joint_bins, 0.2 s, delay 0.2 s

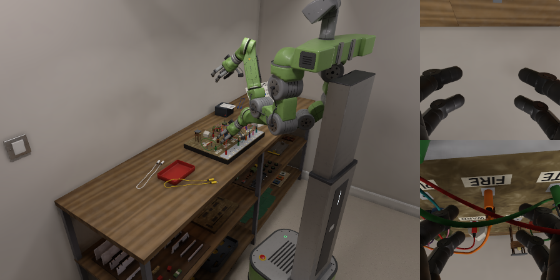R joints -40 -14 50 63 -1 -75 -33, 544 84 85, 64 11 -76, -14 99 2, 70, tips 19 -44 148, 18 42 148, -18 41 149, -18 -41 149. L joints -19 -4 86 72 38 -148 -17, 560 122 472, 69 12 -71, -17 98 0, 61, tips 18 39 139, 18 -38 139, -18 -38 139, -18 38 139. Torso joints 819. Base. Camera -581 1256 921, 65 -60 -47, -68 -73 0

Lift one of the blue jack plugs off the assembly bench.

124 117 136 138 130 118 133 181 128 128 128 128 128 128 128 128 128 128 128 128 128 128 128 128 128 128 128 122 128 128 128 128 128 128 128 128 128 128 128 128 128 128 128 128
